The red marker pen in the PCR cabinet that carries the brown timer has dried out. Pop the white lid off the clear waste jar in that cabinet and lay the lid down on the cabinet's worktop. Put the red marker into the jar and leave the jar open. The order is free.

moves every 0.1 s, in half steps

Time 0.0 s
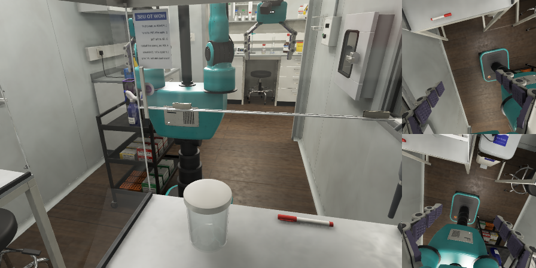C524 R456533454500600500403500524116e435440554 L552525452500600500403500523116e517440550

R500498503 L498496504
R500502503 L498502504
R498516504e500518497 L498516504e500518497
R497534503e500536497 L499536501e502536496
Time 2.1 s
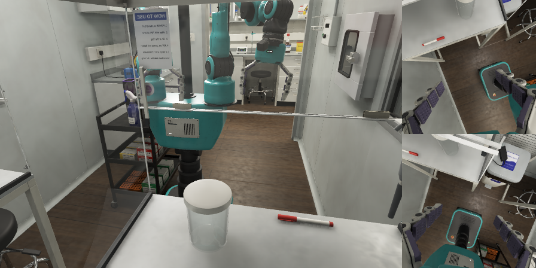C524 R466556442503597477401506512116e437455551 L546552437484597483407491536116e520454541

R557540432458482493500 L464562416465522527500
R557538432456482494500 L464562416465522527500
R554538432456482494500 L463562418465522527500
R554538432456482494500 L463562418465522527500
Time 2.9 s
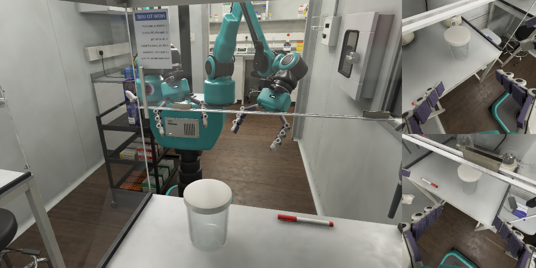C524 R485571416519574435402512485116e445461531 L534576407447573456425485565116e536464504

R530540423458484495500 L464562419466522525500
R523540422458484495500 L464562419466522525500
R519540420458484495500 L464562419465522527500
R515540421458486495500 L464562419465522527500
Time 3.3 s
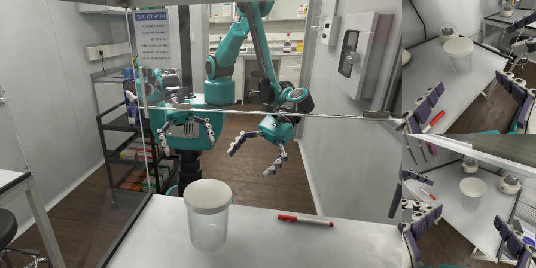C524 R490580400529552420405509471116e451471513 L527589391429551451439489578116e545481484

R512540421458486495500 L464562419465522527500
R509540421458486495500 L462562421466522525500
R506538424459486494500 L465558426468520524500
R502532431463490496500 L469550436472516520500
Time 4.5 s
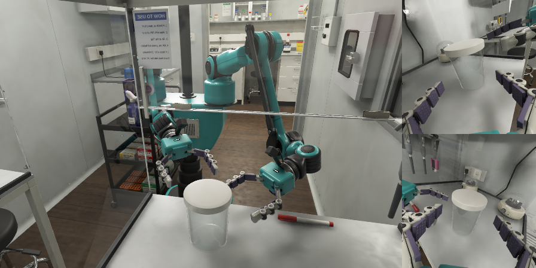C524 R492589381539523411408500460116e453497490 L519603373414522455453500588116e550516463

R498494504 L499492501
hold
hold
hold
R512496475 L469496490
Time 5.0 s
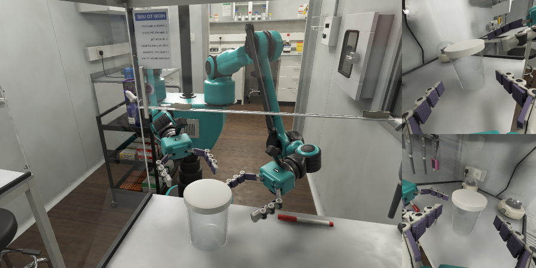C524 R492589382539523411408500460116e453497490 L519603373414523454453500588116e550516463

R525496447 L444496478
R534496428 L424496467
R531496428 L425496466
R528494439497500500500 L436496472
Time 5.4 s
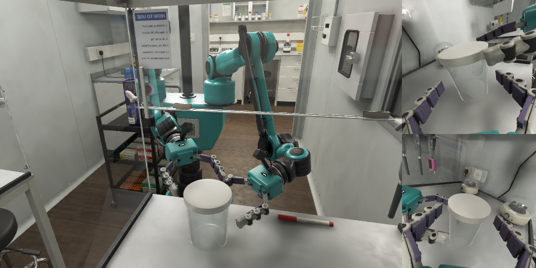C524 R497589371539523411409500460116e455501488 L508603367414523455453500589116e544517461

R523494451 L449496479
R519494464 L463496483
R513496472 L471496486
R508496485 L482496492
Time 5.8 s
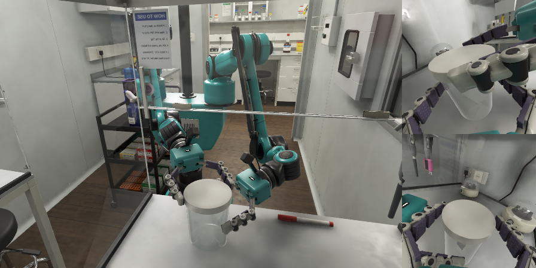C524 R501589363539522411409500460116e456505486 L500603364414523455453500588116e539517459

L490496498
hold
hold
R497496503500500500479 L498496504500500500469
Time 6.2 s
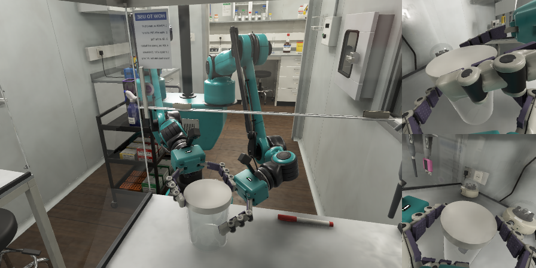C524 R502589362539522411409500460116e456505486 L499603363414523455453500588116e539518459

hold
hold
hold
L499494501
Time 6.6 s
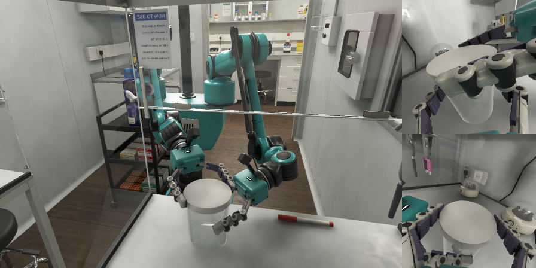C524 R501589362539522411408500460110e456505486 L499603363414523454453500588096e539518459

hold
R501494501
R500488503
R500482503
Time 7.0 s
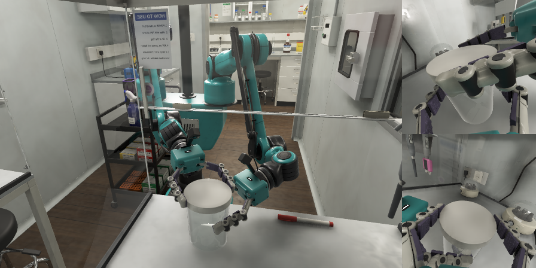C524 R501589362539522411409499460110e456505486 L500603363414522455453500588095e539518459

R500474503
R500468503
R499464501
R497468503
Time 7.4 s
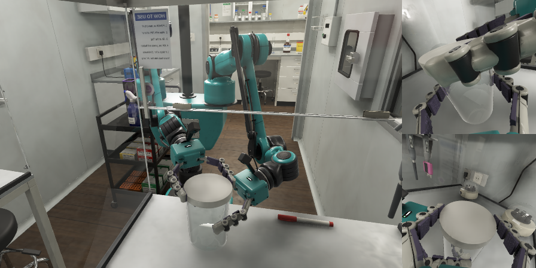C524 R502584362539522411409500460110e456501488 L499603363414522455453500588095e539518459

R497478503
hold
hold
hold
hold
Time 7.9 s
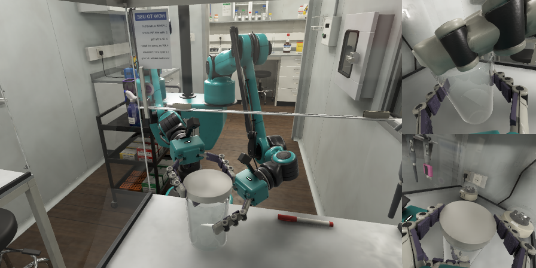C524 R501582362539522411409500460110e456500488 L499603363414523455453500588095e539517459

hold
R498496504 L498496504
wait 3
R482490528503506500500 L498496504500500500520
R465486551507512502500
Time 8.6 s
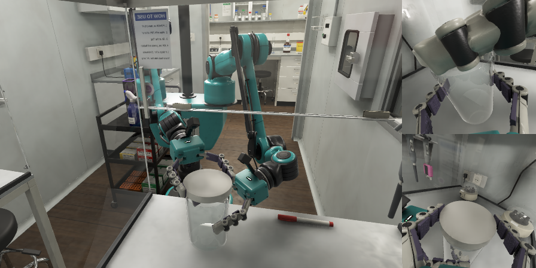C524 R501582363539522411408500460110e456499489 L499603363414523455453500588095e539517459

R451484574510518505500 L498494504
R447486584510522505500 L501494504
R442496588511528506500 L518496511500500497500
R441506587511532506500 L540496520500500494500
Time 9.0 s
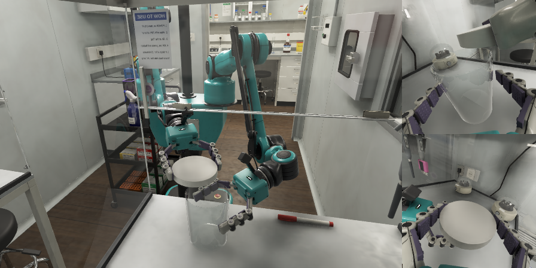C524 R492580376527529408404500472110e455489496 L500602364414523455453500588116e539517459

R446526580512536508500 L565492533501500486500
R452546572512540508500 L580488540500500476500
R458566552507544507500 L585484539501502466500
R465578532501546504500 L581482535502502458479
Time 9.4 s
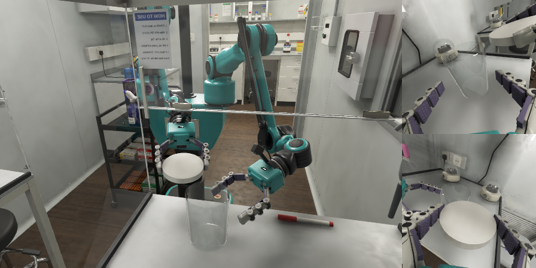C524 R484588389505536407400497493110e460488499 L513601370417533455454506588116e545509464

R471584504494546503500 L570482529503502453500
R475586485487544501500 L563484524503500453460
R477584472483538499500 L553486522503500453460
R482580468482532498500 L550488522502500452460
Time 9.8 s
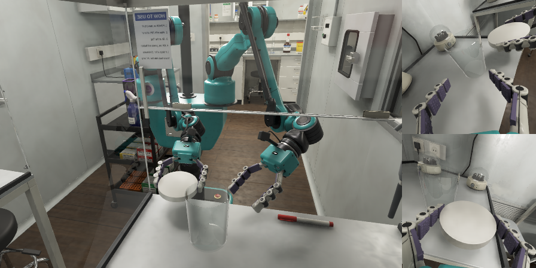C524 R480601389483531406401496517110e470505491 L524599374427553456457515589095e545496471

R486570475486522497500 L546492523502500452461
R491560484490514498500 L541496524501500453464
R495546491494508497500 L537500523501502453500
R496536496496506498500 L533504524501502453500
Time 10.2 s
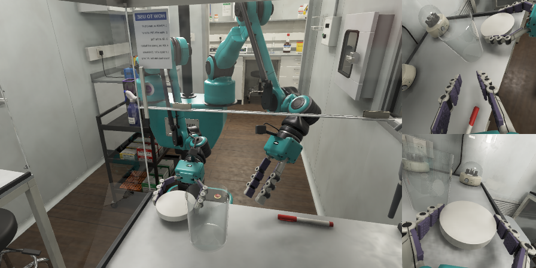C524 R478615384471523407405499530110e473521487 L533599378447573457464527589040e542487477

R499526499 L529508522501502453500
R499520501 L527512524501500453500
R499510501 L524514524501500453500
R499504501500500500514 L522516524501500453500
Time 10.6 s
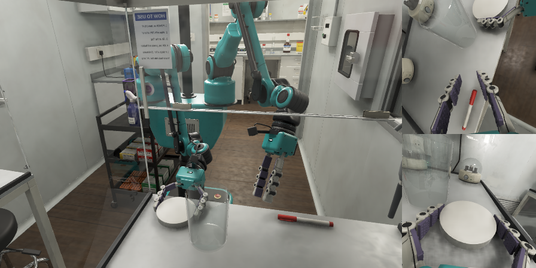C524 R477619383469522407405500531110e474526486 L538601381466584457472535590040e537481481

L522518524501502453500
L520518522502502452500
L519518521502502452500
R500496503 L518518519502500452500
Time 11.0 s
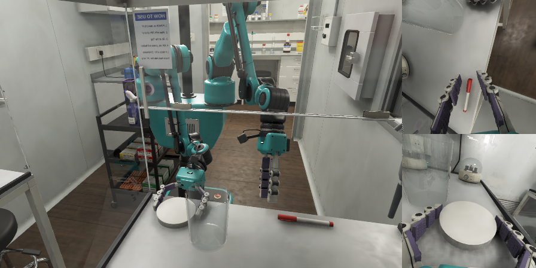C524 R477619383469522407405500531116e474526486 L543605385494591458486541590040e532479482

R500484508501500499500 L516520521501502453500
R504470516503500497500 L516520518502502455500
R508454533507502496500 L516518518503502453500
R512450549513506496500 L515518516503502453500
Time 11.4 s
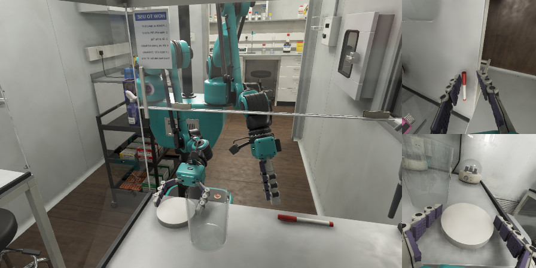C524 R478616386469524408405500532116e475521487 L546609388519589459498542591040e527480480

R514450571522510494500 L514518512505502452500
R514454590532512490500 L514516509506500454500
R493460599539510486500 L513512502509500454500
R469466599542506483500 L510506496510502455500
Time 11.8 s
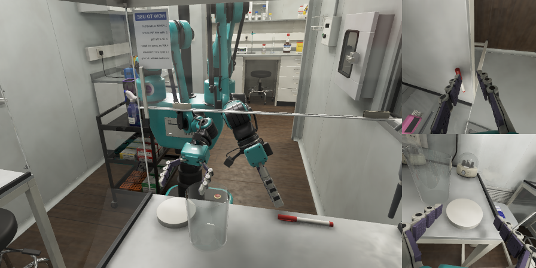C524 R480608399466540415407500537116e476503496 L549613390543582461511538592040e521486474

R440470588542500483500 L506500486515502457500
R430474575537498485500 L505494476517500457500
R445482550526496490500 L504488466522500458500
L506482459524500461500
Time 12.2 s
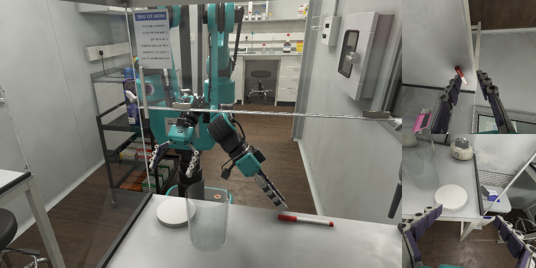C524 R470604413471561426407500537116e466486503 L551613386562571468520524595040e515493468

L505476452526498463500
L504472451526498466500
L500476465518498475500
R497496503
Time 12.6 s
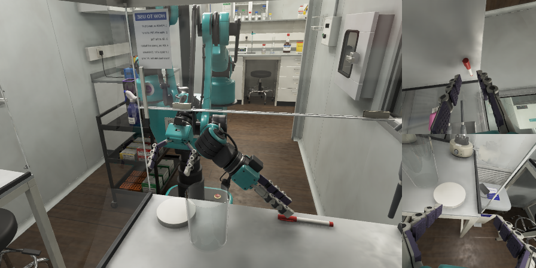C524 R470604414472563427407500536116e465485504 L552609377576561479522505597040e511502464

hold
hold
hold
L499496501500500500500
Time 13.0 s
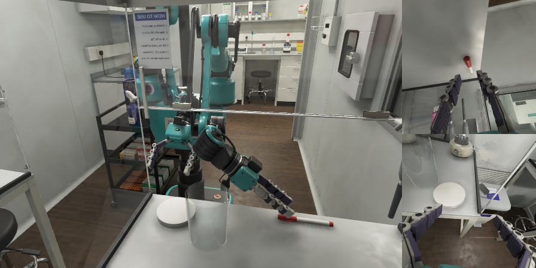C524 R470604414472563427407500536116e465485504 L552608377577560480522504597040e511503463

hold
R499498501
R497498500
hold
hold
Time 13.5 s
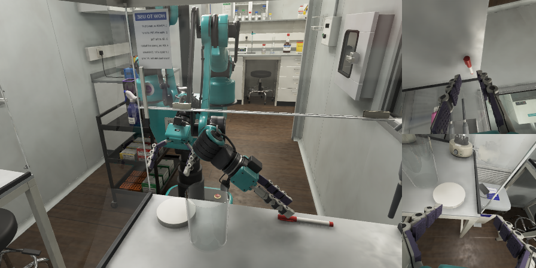C524 R469604413472563427407500536116e465485503 L552608377577560480522504597040e511503463

hold
hold
L497512506502502509496
L494526508503502519500
L494532511505502523500
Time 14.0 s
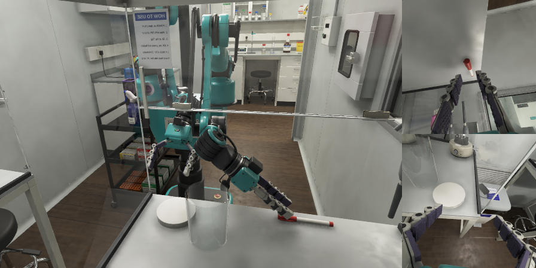C524 R469604413472563427407500536116e465485503 L551610377576562480523504597036e511503463

L493528510505502520500
L493522507504502516500
L494516505502500511500
L497508503501500507500
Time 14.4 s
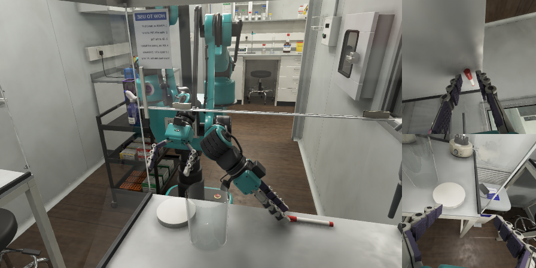C524 R469604413472563427407500536116e465485503 L550616378567572481523504597036e513502463

hold
hold
hold
L499496501500500500464
hold
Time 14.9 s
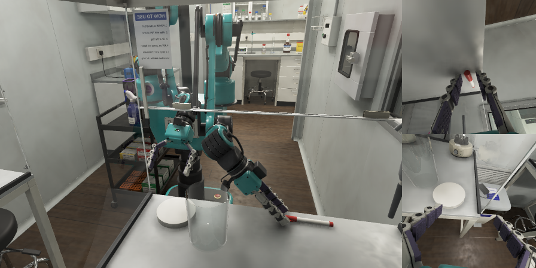C524 R469604413472563427407500536116e465485503 L550616378566573482523504597036e514502463

hold
hold
hold
hold
L500494503
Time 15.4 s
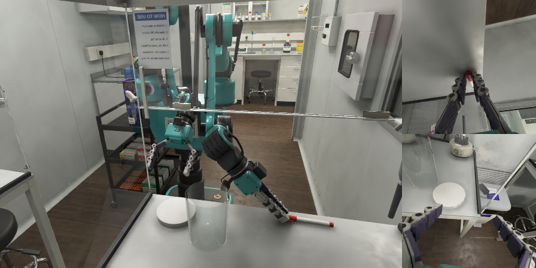C524 R469604413472563427407500536116e465485503 L550616378566573482523504597015e514502463

L501484501497500494500
L504472502495500486500
L504458502494498476500
L506452500493498471500
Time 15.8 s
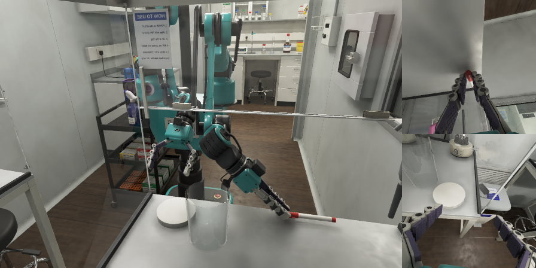C524 R469604413472563427407500536116e465485503 L551613378571568480523504597015e512502464

L503462500
L501478501498500489500
hold
hold
